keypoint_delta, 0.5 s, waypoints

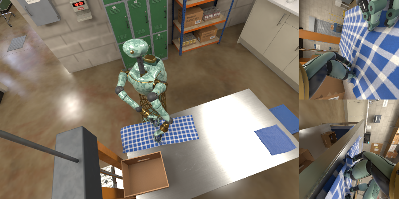R -73 1110 476, 16 73 -67, 98 -4 19, 6, tips 13 33 104, 16 64 105, 2 40 106. L -53 1107 348, 5 88 -47, 98 4 18, 5, tips 12 -30 106, 18 -53 106, 2 -41 107. Camera 1122, -9 83 55, 99 11 0

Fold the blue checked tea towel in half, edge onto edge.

R499503499508500502495501499t502523489i502484497m502489493 L500503499497500500506500502t504469486i499518492m503512493
